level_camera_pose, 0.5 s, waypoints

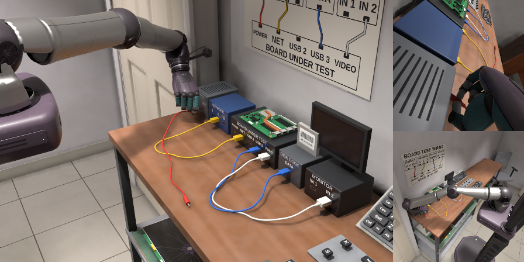R -47 612 1264, -3 100 -4, 31 -3 -95, 0, tips 20 35 106, 19 54 108, 7 45 62, -10 43 56, -22 42 51. Base. Camera 637, -2 47 88, 100 5 0
R488653566497600496531497405000t500500500i500500500m500500500r500500500l500500500 B500500500

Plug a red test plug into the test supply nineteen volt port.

R489653566493600494528496404000t501510496i501492495
